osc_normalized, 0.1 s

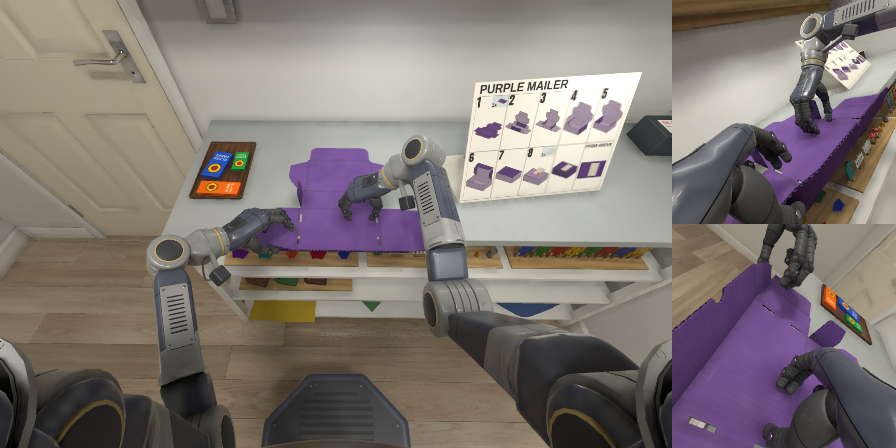R 548 -64 817, 1 0 -100, 12 99 0, 42, tips 16 18 124, 24 75 125, 6 75 125, -10 41 64, -22 40 58. L 457 130 850, 21 -50 -84, -72 50 -48, 47, tips 16 -16 124, 24 -78 126, 6 -78 125, -10 -40 66, -21 -39 60. Base. Head 0 55. Camera 101 1 1416, 57 0 -82, 0 -100 0

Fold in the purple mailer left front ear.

[0.002, 0.001, -0.001, 0.000, 0.000, 0.000, 0.14, 0.000, 0.000, 0.000, 0.000, 0.000, 0.000, 0.000, 0.000, 0.000, 0.000, 0.000, 0.000, 0.000, 0.000, 0.000, 0.035, -0.027, 0.018, 0.006, 0.017, -0.112, 0.04, 0.000, 0.000, 0.000, 0.000, 0.000, 0.000, 0.000, 0.000, 0.000, 0.000, 0.000, 0.000, 0.000, 0.000, 0.000, 0.000, 0.000, 0.000, 0.000, 0.000]
